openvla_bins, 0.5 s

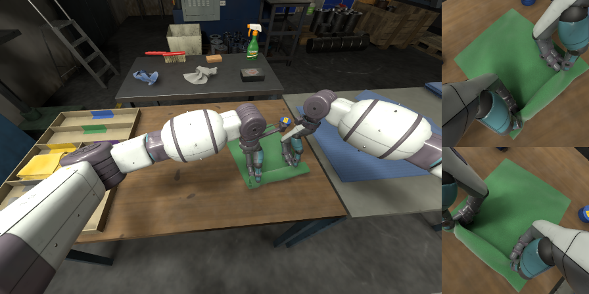R 305 65 691, 17 97 18, -36 -11 92, 0, tips 23 54 151, 30 72 154, 6 67 153. L 141 113 652, 18 97 17, 3 17 -99, 3, tips 21 -42 154, 27 -66 154, 6 -65 154. Base. Head -6 50. Camera 1406, 0 -64 -77

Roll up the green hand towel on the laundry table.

127 127 126 178 119 138 30 125 100 137 129 143 134 128 137 132 127 124 127 181 118 137 13 126 151 137 129 110 135 127 115 132 128 128 128 128 128
